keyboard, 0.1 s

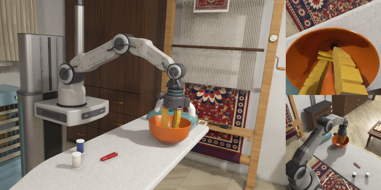R 140 340 964, -1 100 0, -59 0 -81, 21. Camera 1288, 1 20 98, 100 -5 0

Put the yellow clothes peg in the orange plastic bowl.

> f10 x9
